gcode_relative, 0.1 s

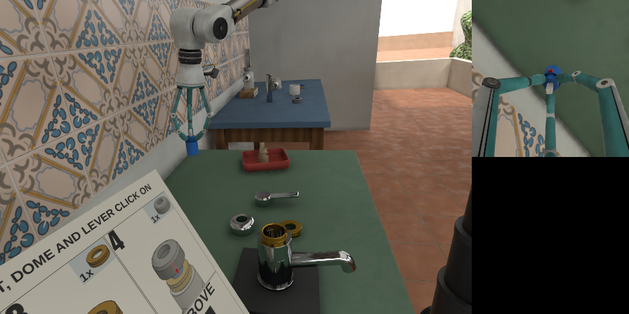R 620 -392 162, 13 -8 -99, -4 100 -8, 20, tips 0 -15 199, 14 8 199, -15 9 199. Base. Camera 596 433 426, -11 -92 -39, -98 15 -8

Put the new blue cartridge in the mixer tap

G91 G1 X-6.4 Y22.1 Z3.9 A0.0 B0.1 C-3.7 S4.6
M100 (index) -0.9 -0.1 0.0
